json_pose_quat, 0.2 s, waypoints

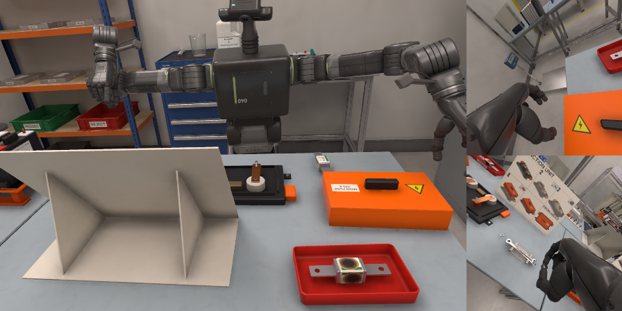R 344 -440 192, 0 0 -100, 100 0 0, 1, tips 18 35 106, 19 58 107, 7 45 62, -10 43 56, -22 42 51. L 682 398 126, 1 0 -100, -93 -38 -1, 57, tips 15 -11 124, 24 -83 125, 6 -83 125, -10 -40 66, -21 -39 60. Base. Camera 1243 -34 467, -89 -5 -46, -1 100 -8
{"right": {"position": [0.344, -0.440, 0.192], "rotation": [0.001, -0.707, -0.707, 0.000], "gripper": 0.001, "thumb": [0.018, 0.035, 0.106], "index": [0.019, 0.058, 0.107], "middle": [0.007, 0.045, 0.062], "ring": [-0.010, 0.043, 0.056], "little": [-0.022, 0.042, 0.051]}, "left": {"position": [0.682, 0.398, 0.126], "rotation": [0.001, -0.830, 0.557, -0.004], "gripper": 0.057, "thumb": [0.015, -0.011, 0.124], "index": [0.024, -0.083, 0.125], "middle": [0.006, -0.083, 0.125], "ring": [-0.010, -0.040, 0.066], "little": [-0.021, -0.039, 0.060]}, "base": [0.000, 0.000, 0.000]}

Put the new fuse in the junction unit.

{"right": {"position": [0.343, -0.440, 0.192], "rotation": [0.001, -0.707, -0.707, -0.001], "gripper": 0.000, "thumb": [0.019, 0.042, 0.103], "index": [0.020, 0.052, 0.104], "middle": [0.007, 0.044, 0.063], "little": [-0.021, 0.041, 0.051]}, "left": {"position": [0.640, 0.357, 0.124], "rotation": [0.001, -0.808, 0.590, -0.004], "gripper": 0.066, "thumb": [0.015, -0.006, 0.124], "index": [0.024, -0.087, 0.125], "middle": [0.006, -0.087, 0.125], "ring": [-0.010, -0.041, 0.066]}}
